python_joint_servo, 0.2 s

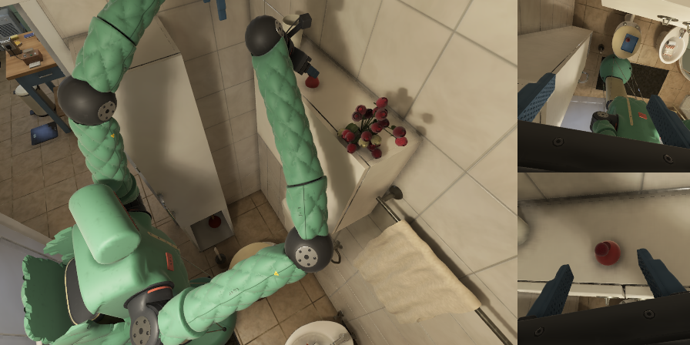R joints 120 11 -62 76 -106 103 50, 774 97 1500, 69 15 -71, 22 -98 0, 78. L joints 169 -10 146 60 16 115 155, 618 347 1605, 0 0 -100, 0 -100 0, 110. Torso joints 945. Camera 352 -458 1990, 23 50 -83, 88 -47 -4
right.servo_j([2.102, 0.199, -1.079, 1.329, -1.851, 1.790, 0.874])
right.gripper.move(0.078)
left.servo_j([2.952, -0.177, 2.550, 1.051, 0.282, 2.007, 2.697])
left.gripper.move(0.110)
torso.move(0.945)

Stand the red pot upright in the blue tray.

right.servo_j([2.084, 0.203, -1.088, 1.341, -1.861, 1.776, 0.878])
left.servo_j([2.953, -0.178, 2.550, 1.051, 0.282, 2.007, 2.697])
